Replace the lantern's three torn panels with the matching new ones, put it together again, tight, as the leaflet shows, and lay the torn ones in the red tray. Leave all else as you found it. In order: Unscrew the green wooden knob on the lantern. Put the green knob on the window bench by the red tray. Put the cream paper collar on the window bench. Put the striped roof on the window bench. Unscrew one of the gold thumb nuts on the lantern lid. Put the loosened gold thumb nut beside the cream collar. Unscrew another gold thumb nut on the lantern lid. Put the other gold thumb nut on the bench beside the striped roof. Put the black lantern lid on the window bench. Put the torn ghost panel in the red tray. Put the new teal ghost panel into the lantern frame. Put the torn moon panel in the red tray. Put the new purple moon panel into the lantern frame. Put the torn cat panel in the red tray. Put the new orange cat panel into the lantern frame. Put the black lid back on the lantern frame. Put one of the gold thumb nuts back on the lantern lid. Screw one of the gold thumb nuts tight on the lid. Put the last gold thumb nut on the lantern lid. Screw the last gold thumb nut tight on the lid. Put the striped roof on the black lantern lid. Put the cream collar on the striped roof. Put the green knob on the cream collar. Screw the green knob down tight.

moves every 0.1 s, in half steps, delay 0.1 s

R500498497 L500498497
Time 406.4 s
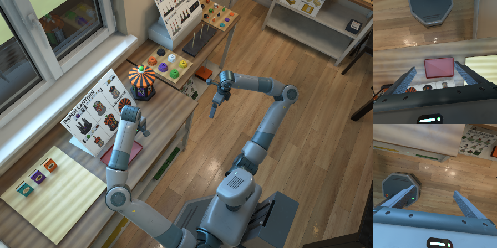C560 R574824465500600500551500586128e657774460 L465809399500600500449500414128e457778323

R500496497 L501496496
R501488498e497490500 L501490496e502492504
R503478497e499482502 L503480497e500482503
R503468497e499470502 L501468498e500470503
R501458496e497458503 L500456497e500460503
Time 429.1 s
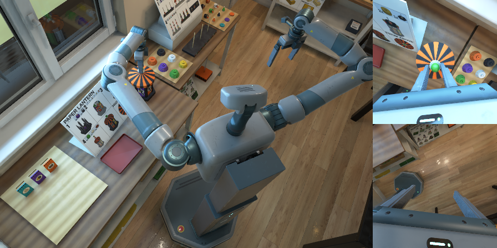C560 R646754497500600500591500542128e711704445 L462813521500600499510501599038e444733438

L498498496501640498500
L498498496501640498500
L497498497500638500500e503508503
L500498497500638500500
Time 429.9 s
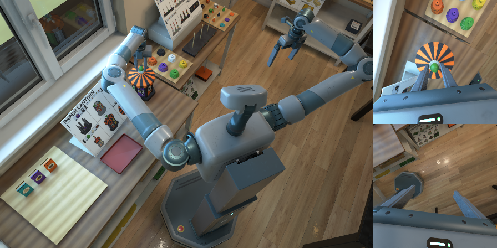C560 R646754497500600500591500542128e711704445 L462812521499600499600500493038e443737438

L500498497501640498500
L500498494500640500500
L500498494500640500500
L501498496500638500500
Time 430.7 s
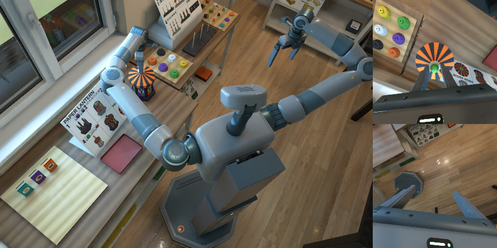C560 R646754497500600500591500542128e711704445 L462812521499600500495500400038e442739438

L497498497500632500500
L498500496500596500500
L498500496500554500500
hold
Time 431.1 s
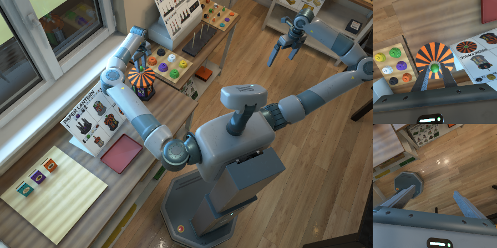C560 R646754497500600500591500542128e711704446 L462812521500600501430500428038e442740438

L500498497
hold
L500498497500500500463
hold
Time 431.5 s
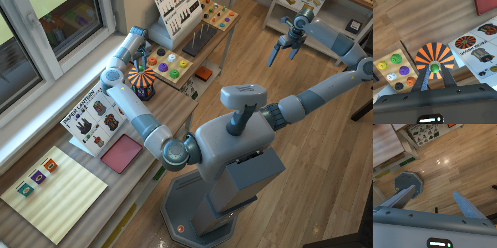C560 R646754497500600500591500542128e711704446 L462812521500600501424500435038e442740438

hold
hold
L498498496500494500500
L498498496500458500500
L498498496500416500500
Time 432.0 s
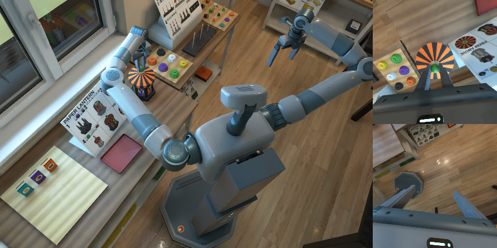C560 R646754497500600500591500542128e711704446 L462812521500600500425500434027e442740438

L498498496500382500500e506494505
L498498496500368500500
L498498496500362500500
L498498496500362500500
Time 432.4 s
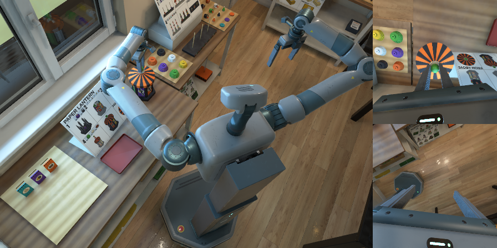C560 R646754497500600500591500542128e711704446 L462812521500600500478500402027e442740438

L498498496500362500500
L500498494500362500500
L500498494500360500500e508490506
L500498494500360500500
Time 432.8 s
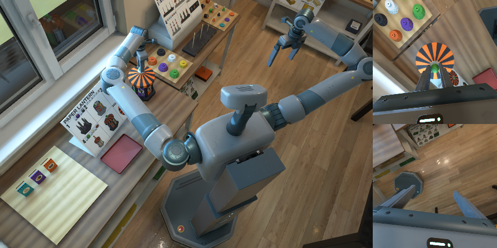C560 R646754497500600500591500542128e711704446 L462812521500600500552500415027e442739438

L500498494500360500500
L500498494500362500500
L500498494500362500500
L500498494500362500500
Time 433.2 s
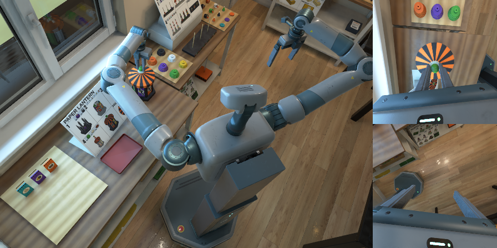C560 R646754497500600500591500542128e711704445 L462812521500600500597500475027e442737438

L500498494499362502500
L501498496499360502500
L501498496499360502500e512490508
L501498496500360500500
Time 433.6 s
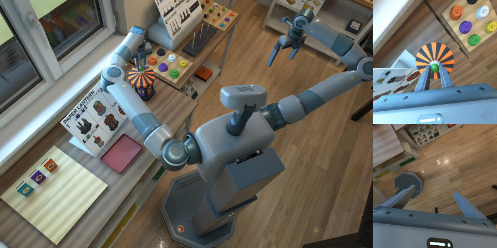C560 R646754497500600500591500542128e711704445 L462812521500600500587500550027e443736438

L502498494500362500500
L502498494500362500500
L502498494500362500500
L502498494500362500500
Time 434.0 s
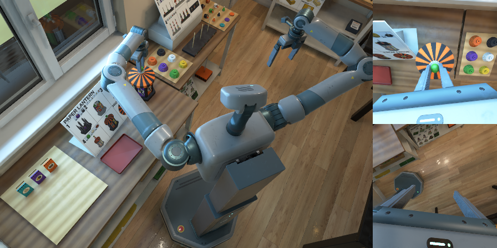C560 R646754497500600500591500542128e711704445 L462812521500600500527500596027e443734438

L502498494500362500500e510486506
L501498496500360500500
L501498496500360500500
L501498496500368500500
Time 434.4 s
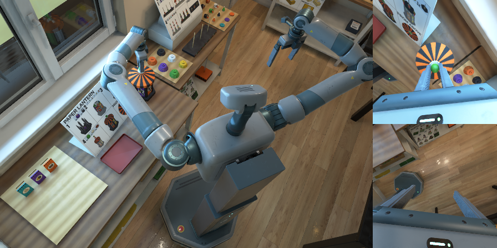C560 R646754497500600500591500542128e711705445 L462812521500600500452500588027e444732438

L501498496500404500500
hold
L503498497500478500500
hold
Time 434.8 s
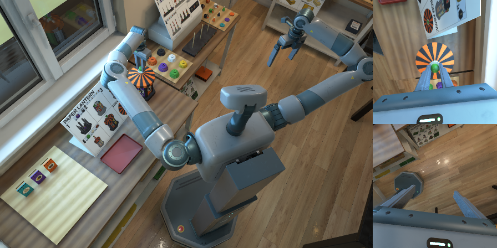C560 R646754497500600500591500542128e711704445 L462812521500600500416500554027e444730438

hold
hold
hold
L501498496500502500514
L501498496500502500511
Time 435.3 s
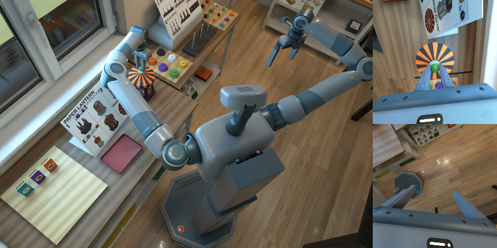C560 R646754497500600500591500542128e711705445 L462812521500600500414500552027e444730438

hold
L500498497
L500498497500524500500
L500498497500568500500
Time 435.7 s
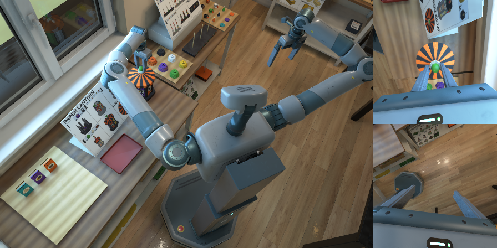C560 R646754497500600500591500542128e711704445 L462812521500600500415500553038e445730438

L497498497500608500500
L497496497500634500500
L497496497500642500500
L498498499500646500500
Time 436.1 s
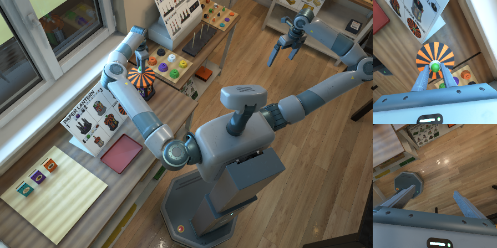C560 R646754497500600500591500542128e711704445 L462812521500600500457500590038e444731438

L500500497500646500500
L500500497500648500500
L500498497501648498500
L500498497500648500500e503508505
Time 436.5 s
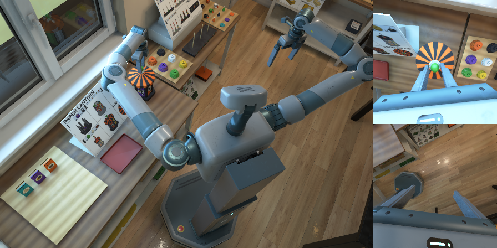C560 R646754497500600500591500542128e711704445 L462812521500600499536501593038e444734438

L500498497500646500500
L498500496500646500500
L500498497500646500500
L498498496500648500500
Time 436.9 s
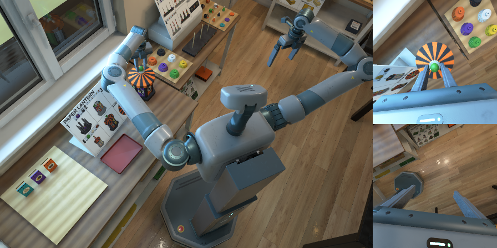C560 R646754497500600500591500542128e711704446 L462812521499600499593501537038e443735438

L500498497500648500500
L500498497500648500500
L500498497500646500500
L500498497500646500500
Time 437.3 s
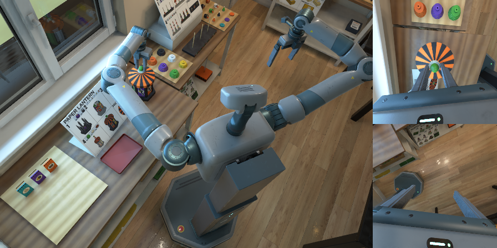C560 R646754497500600500591500542128e711704446 L462812521499600500590501457038e442737438

L498500496500646500500
L500498497498648499500
L498498496498648499500
L500498497500648500500e505504504
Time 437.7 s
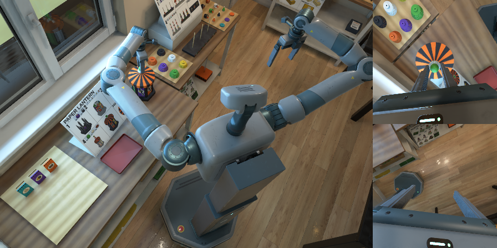C560 R646754497500600500591500542128e711704446 L462812521499600500530500405038e442739438

L500498497500622500500
L500498497500578500500
L500496497500538500500
hold
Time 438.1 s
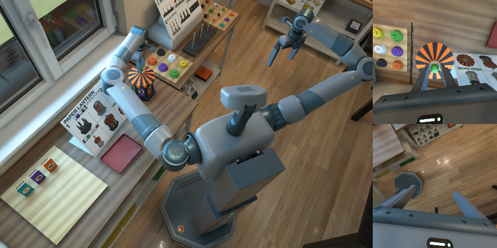C560 R646754497500600500591500542128e711704445 L462812521500600500469500405038e442739438

hold
hold
L498498496500500500463
hold
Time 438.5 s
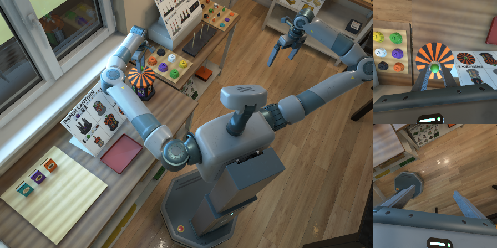C560 R646754497500600500591500542128e711704445 L462812521500600500466500406038e442739438

hold
hold
L498498496500474500500
L498498496500432500500
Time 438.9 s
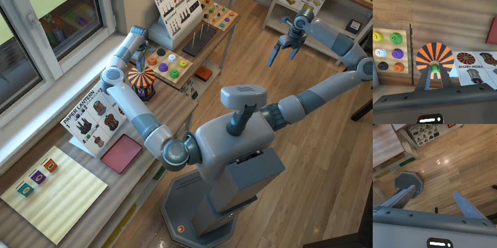C560 R646754497500600500591500542128e711704445 L462812521500600500466500406027e442739438

L498498496500390500500
L497498497500366500500
L497498497500356500500
L497498495500354500500
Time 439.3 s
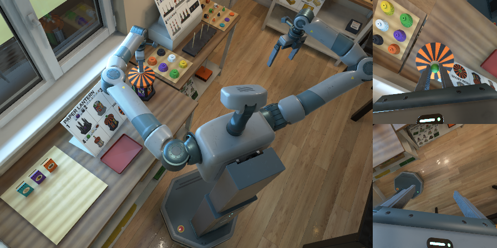C560 R646754497500600500591500542128e711704445 L462812521500600500522500403027e442739438

L497498495500352500500
L497498495500352500500
L497498495500352500500e508486506
L500498494500352500500
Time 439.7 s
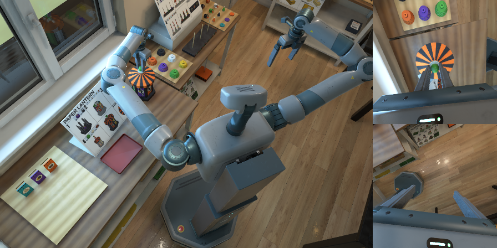C560 R646754497500600500591500542128e711704445 L462812521500600500586500449027e442738438

L500500494499352502500
L500500494499352502500
L500500494499352502500
L501500493500352500500
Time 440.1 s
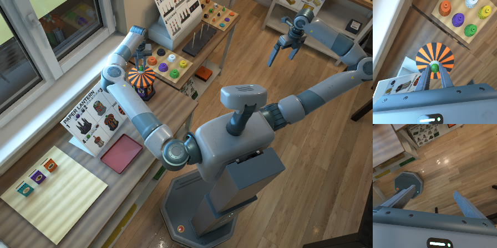C560 R646754497500600500591500542128e711704445 L462812521500600500596500528027e443735438

L501500493500352500500
L501500493500352500500
L501500493500352500500
L501500493498352499500
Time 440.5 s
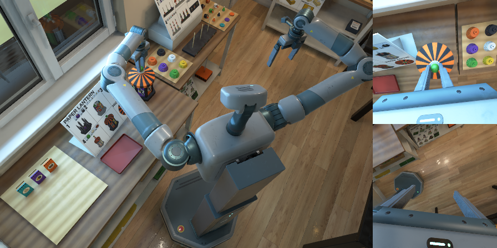C560 R646754497500600500591500542128e711704445 L462812521500600500545500589027e443734438

L502500494498352499500
L502500494498352499500
L501500496500352500500e512484508
L500500494498352499500
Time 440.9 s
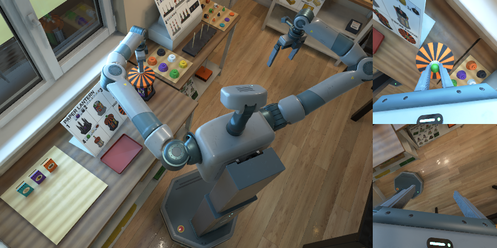C560 R646754497500600500591500542128e711704445 L462812521501600500466500594027e443733438

L500500494498376499500
L500500494498420499500
hold
hold
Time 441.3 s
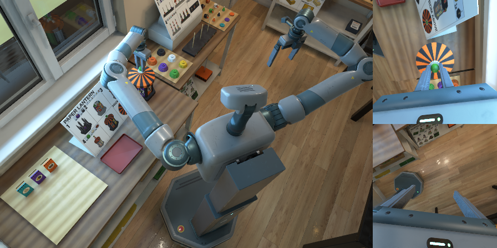C560 R646754497500600500591500542128e711704445 L462812521501600500417500556027e444730438

hold
hold
L500486497500500500500
L500474497
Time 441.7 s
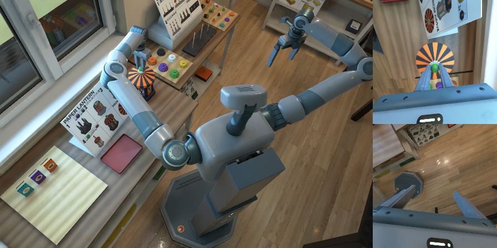C560 R646754497500600500591500542128e711704445 L462812521501600500415500553027e444730438

L500472497
hold
hold
hold
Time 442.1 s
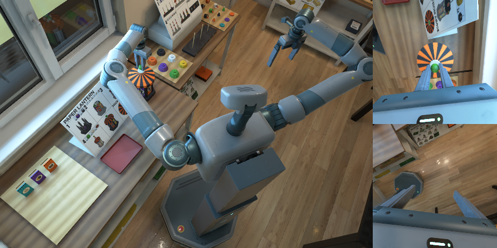C560 R646754497500600500591500542128e711704445 L462809521501600500415500553027e444728438

hold
hold
L497482485500512500500
L496468471500524500500
